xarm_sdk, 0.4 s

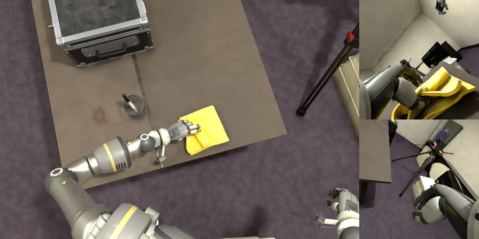R 630 -306 254, 0 0 -100, 100 0 0, 11, tips 12 28 105, 20 51 105, 5 51 105, -8 34 55, -18 33 50. L 638 173 44, 49 -41 -77, -60 48 -64, 34, tips 13 -16 105, 20 -62 105, 5 -62 105, -9 -34 55, -19 -34 49. Camera 451 115 1181, 17 11 -98, 50 -87 -1
right.set_servo_cartesian([629.6, -305.6, 253.7, -179.8, -0.1, 90.2])
right.set_gripper_position(115)
right.move_thumb(12.3, 27.6, 104.7)
right.move_index(20.1, 51.2, 105.4)
right.move_middle(5.0, 50.9, 105.1)
right.move_ring(-8.1, 34.2, 55.0)
right.move_little(-17.9, 32.9, 50.2)
left.set_servo_cartesian([637.7, 173.0, 44.5, -140.2, -0.3, -129.2])
left.set_gripper_position(354)
left.move_thumb(12.8, -16.2, 104.5)
left.move_index(19.7, -62.5, 105.1)
left.move_middle(5.1, -62.2, 105.2)
left.move_ring(-8.7, -33.7, 55.3)
left.move_little(-18.6, -33.6, 49.0)

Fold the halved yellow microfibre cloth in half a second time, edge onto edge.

right.set_gripper_position(116)
right.move_thumb(12.3, 27.4, 104.8)
right.move_index(20.1, 51.4, 105.4)
right.move_middle(5.0, 51.0, 105.0)
right.move_ring(-8.1, 34.2, 55.1)
right.move_little(-17.7, 32.3, 50.3)
left.set_servo_cartesian([611.6, 193.9, 45.8, -145.9, 0.0, -129.2])
left.set_gripper_position(353)
left.move_thumb(13.1, -16.5, 104.5)
left.move_index(19.6, -63.0, 105.0)
left.move_middle(5.1, -62.3, 105.1)
left.move_ring(-8.8, -33.7, 54.6)
left.move_little(-18.4, -33.6, 49.1)
